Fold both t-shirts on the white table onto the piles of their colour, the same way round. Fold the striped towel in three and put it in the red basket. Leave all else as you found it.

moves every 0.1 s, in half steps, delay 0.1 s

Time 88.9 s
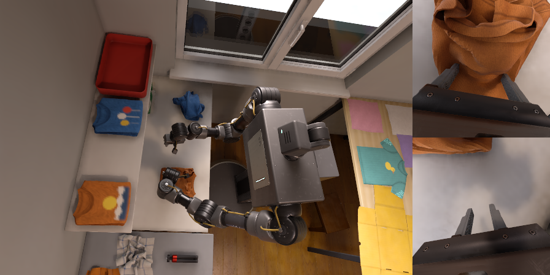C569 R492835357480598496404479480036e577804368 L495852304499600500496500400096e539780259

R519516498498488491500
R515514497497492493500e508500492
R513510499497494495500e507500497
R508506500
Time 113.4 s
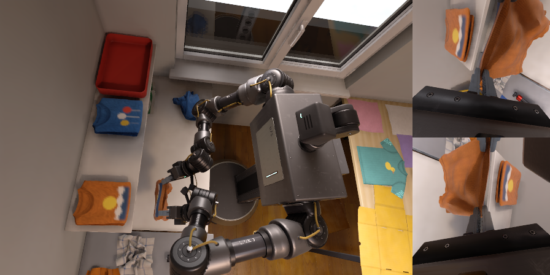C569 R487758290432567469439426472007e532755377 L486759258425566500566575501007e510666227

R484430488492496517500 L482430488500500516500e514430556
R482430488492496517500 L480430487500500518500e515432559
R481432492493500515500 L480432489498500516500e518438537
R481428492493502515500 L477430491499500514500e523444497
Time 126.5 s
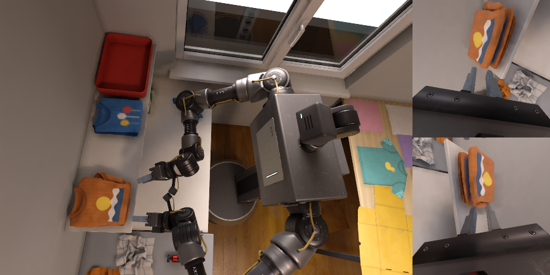C569 R465745289417550477452413486022e513734374 L463745253413550504550587498022e528688186

R477430509 L477432511499498496500
R478436507500498498500 L477436509499498496500
R481448504500498498500 L480448506501498496500e491444521
R489472504 L487470503500500498500e497456512
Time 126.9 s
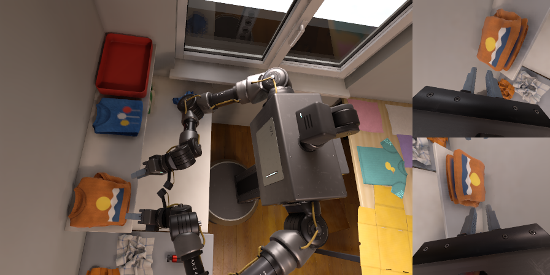C569 R460730292419552475450415484022e515738370 L459731255415552503552585498022e524676192

R496488501500500500500 Le499484504
hold
hold
hold
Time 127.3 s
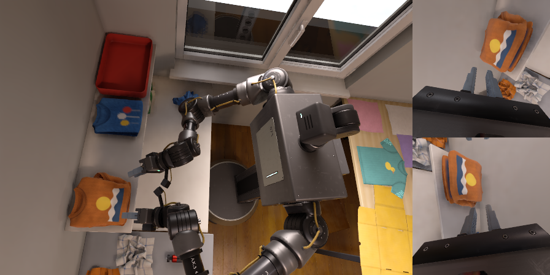C569 R459727292419553474449415484022e516738367 L457727255415553503553585498022e523671193

hold
Re512516501 L502498500
hold
Re517522498
hold
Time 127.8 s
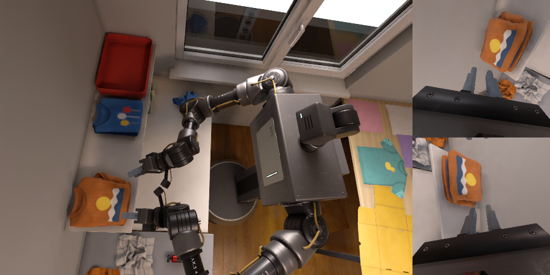C569 R459727292419553475449415484022e517740368 L458727255415553503553585498022e523671193

Re516518493
Re517518489 L500500500
Re515516487
R500500502500500500478
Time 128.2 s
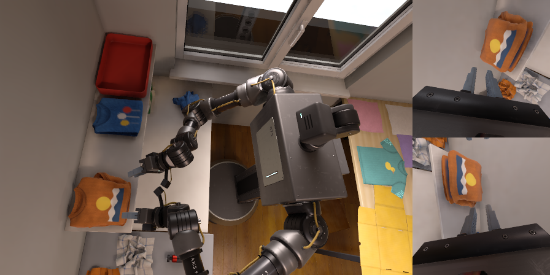C569 R459727292419553475449415484022e520744366 L457727255415553503553585498022e523671193

R491512512500496500500e522524495
R475530529500492500500
R464546543500488498500
R457552554500488498500
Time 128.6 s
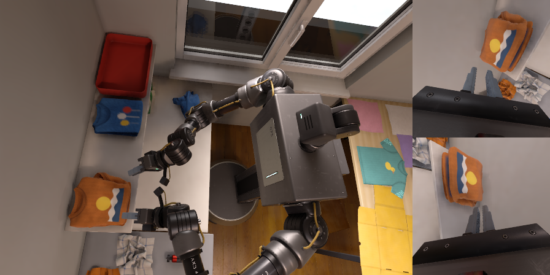C569 R456730294420553472450415483001e525749365 L458727255415553503553585498022e523671193

R455558555500488500500
R453560553500488500500e540530497
R455556543500488500500e523516499
R458550530500490500500e510506502
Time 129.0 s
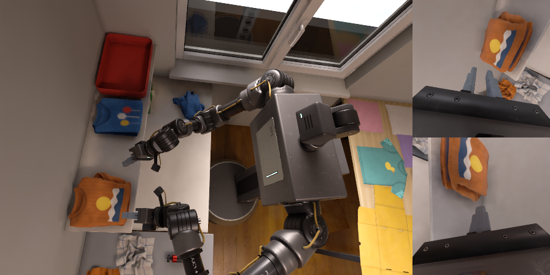C569 R447742306424554465451416478000e536758363 L458727255415553503553585498022e523671193

R464548516500490500500
R470544506500490498500
R473542500502492498500
R474542498502492500500
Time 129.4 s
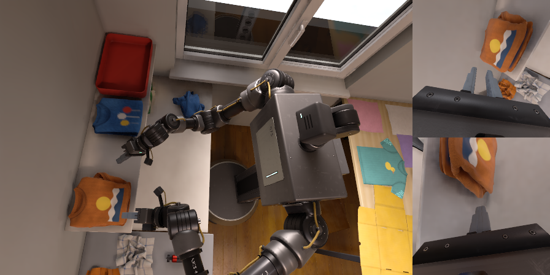C569 R438753310427555459452416474000e537759364 L457727255415553503553585498022e523671193

R476540497500490500500
R478536497500490498500
R478528497500492498500
R479518495500492500500
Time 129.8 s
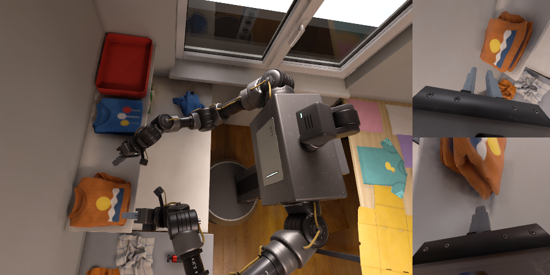C569 R433761309430556454454417469000e534757367 L457727255415553503553585498022e523671193

R479510491500494500500
R480506487
R478500479
R478500470
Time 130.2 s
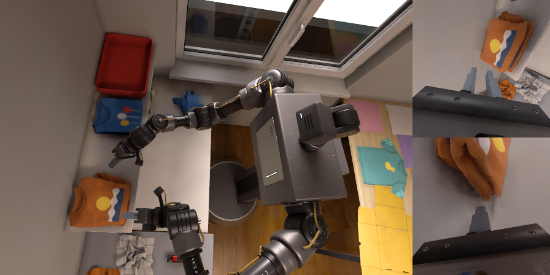C569 R428764307433556452455417468000e530754366 L457727255415553503553585498022e523671193

R477500464
R480502463
R480498463
R482500463
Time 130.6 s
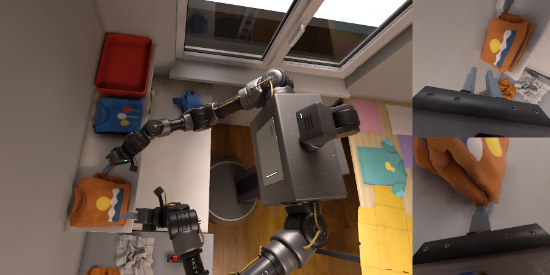C569 R423765300433556452455417468000e526749362 L457727255415553503553585498022e523671193

R485498468
R488500473
R491500484
hold
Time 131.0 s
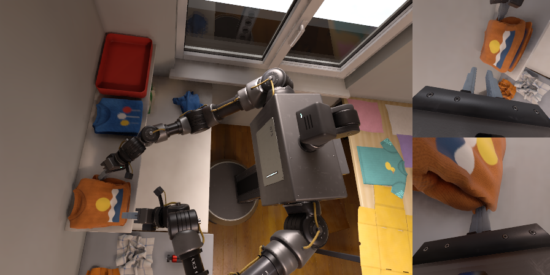C569 R420765293433556452454417468000e523744358 L457727255415553503553585498022e523671193

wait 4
R500500498
hold
hold
R500500498
hold
R506498508
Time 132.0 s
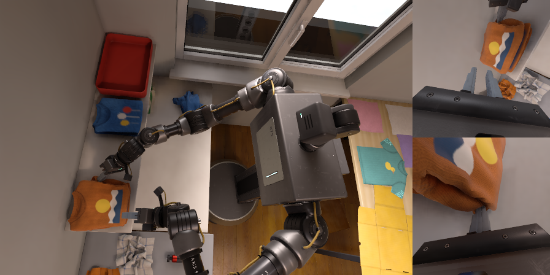C569 R419765292432556452455417468000e522744357 L457727255415553503553585498022e523671193

R516494520e516520510
R524492532
R528492539
R530490542
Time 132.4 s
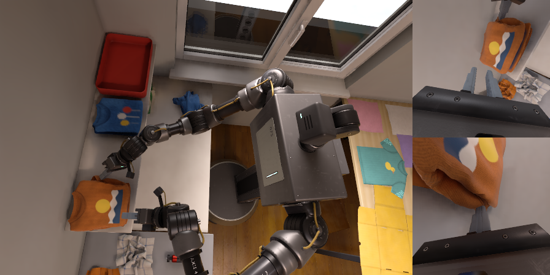C569 R422764296433556452455417468000e525747359 L457727255415553503553585498022e523671193

R531486536 L500500502
R535480526500502500500
R538472521500508500500
R546462514500510500500
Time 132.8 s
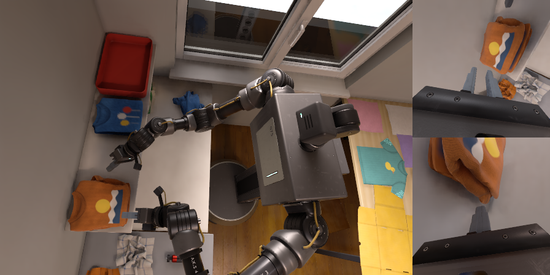C569 R429761303432556452454417468000e530753363 L457727256415553503553585498022e523671193

R552450514500512500500 L502498498
R555442512500512500500e526518475
R555438510500512500500
R556440508500512500500 L500500500
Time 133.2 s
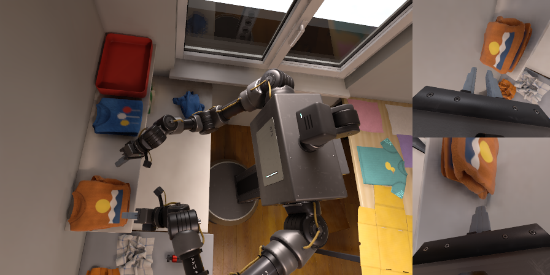C569 R440751307428556458452417472000e536758362 L457727255415553503553585498022e523671193

R552444506500512500500
R553450500500512498500
R553456491500512498500
R548460486500514500500
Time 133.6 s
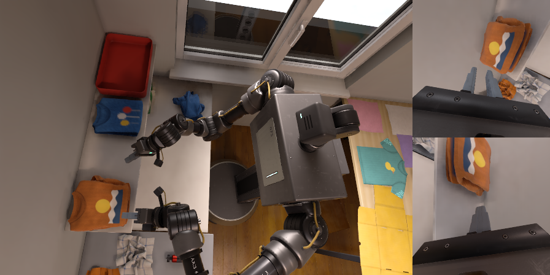C569 R452739308425556465450417476000e540759355 L457727255415553503553585498022e523671193

R542466485500514500500
R527480490500510500500
hold
hold
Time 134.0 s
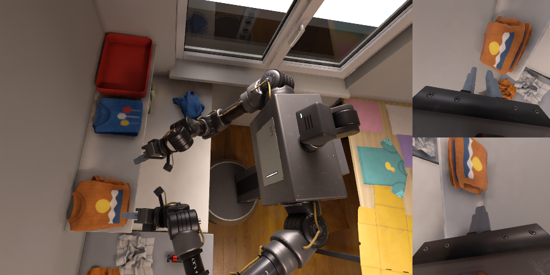C569 R460732306422556472448417481000e537758358 L457727255415553503553585498022e523671193

hold
R508510508494506492540
R518520518487514487540
R525526524483516486540
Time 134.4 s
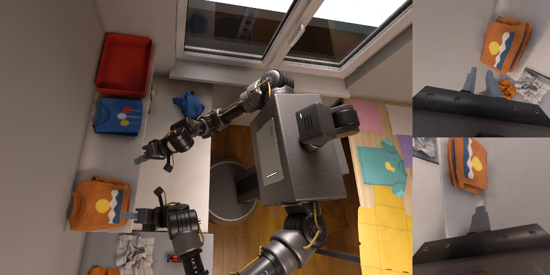C569 R461733306422557472446418483000e538758358 L457727255415553503553585498022e523671193

R527528527482516488540
R528530529483516486540
R530532529485516486529
R532534530485516486500
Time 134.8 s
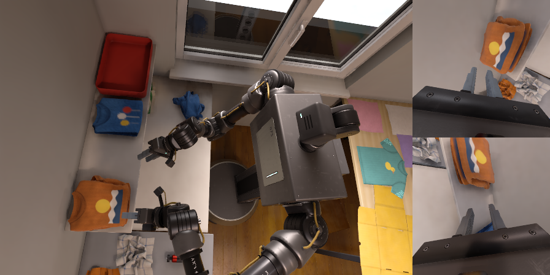C569 R467739312425561474437423501042e546763357 L457727255415553503553585498022e523671193

R532534532485516486500
R532536532483516486500
R531538534483516486500
R529538533485516486500
